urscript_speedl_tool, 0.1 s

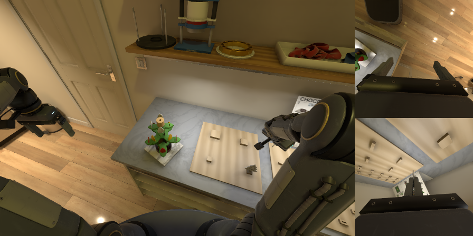R 469 543 375, 51 81 27, -47 0 88, 2. L -474 422 335, 0 100 0, -100 0 -3, 110. Base. Camera 1585, 0 71 70, 100 0 0

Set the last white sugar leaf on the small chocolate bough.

speedl(in_tool([0.033, 0.171, -0.073, -0.31, 0.03, -0.43]), a=5) # right
rq_move(246) # right
speedl(in_tool([0.000, 0.000, 0.000, 0.00, 0.00, 0.00]), a=5) # left
rq_move(0) # left
set_base([0.000, 0.000, 0.00])
